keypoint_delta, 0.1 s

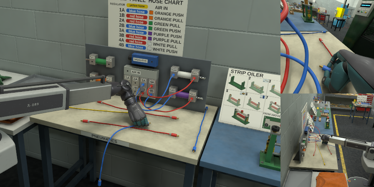R 57 723 1329, 37 91 19, 35 5 -94, 0, tips 17 36 104, 20 58 101, 7 32 71, -8 29 64, -18 31 57. Base. Camera 719, 2 38 93, 100 -4 0

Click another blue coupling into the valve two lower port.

R497486493501499501501500501t505527479i505477482m500500501r500500499l501500501 B500500500
